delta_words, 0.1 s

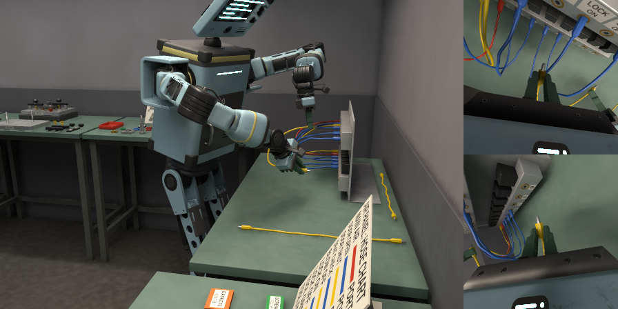R 251 463 1497, 59 67 46, -30 70 -65, 12. L 317 345 1714, 16 99 0, -3 1 -100, 13. Base. Camera 577, 0 26 97, 100 1 0

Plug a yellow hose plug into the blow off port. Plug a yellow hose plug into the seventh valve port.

R right 17 up 2 away 18 tipaway 4 ccw 4 tipright 2 close 12 L right 15 up 7 away 7 cw 4 close 13 B500500500
